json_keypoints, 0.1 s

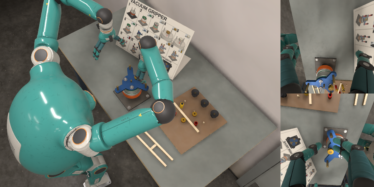R 455 -44 192, 0 0 -100, -97 -23 0, 29, tips 0 -23 145, 12 23 147, -12 22 147. L 385 217 163, -1 0 -100, 100 9 -1, 126, tips 0 84 140, 12 -83 141, -12 -83 141. Base. Camera 63 -672 1284, 25 44 -86, 87 -50 0
{"right": {"points": [455.7, -44.2, 312.2, 479.0, -38.4, 192.2, 431.7, -49.7, 192.3], "thumb": [0.0, -23.3, 145.3], "index": [11.5, 22.6, 146.5], "middle": [-11.5, 22.5, 147.0]}, "left": {"points": [385.7, 217.4, 283.5, 457.3, 223.8, 162.8, 311.7, 211.2, 164.2], "thumb": [0.0, 83.8, 140.4], "index": [11.5, -82.9, 141.3], "middle": [-11.5, -82.9, 141.2]}, "base": [0.0, 0.0, 0.000]}

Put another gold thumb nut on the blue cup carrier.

{"right": {"points": [466.4, -73.5, 312.2, 488.8, -64.2, 192.2, 443.3, -82.6, 192.3], "thumb": [0.0, -22.6, 145.2], "index": [11.5, 23.1, 146.7], "middle": [-11.5, 23.2, 147.0]}, "left": {"points": [385.6, 217.5, 283.6, 457.2, 223.9, 162.9, 311.6, 211.3, 164.3], "thumb": [0.0, 84.3, 140.6], "index": [11.5, -82.3, 141.5], "middle": [-11.5, -82.6, 141.6]}, "base": [0.0, 0.1, 0.000]}
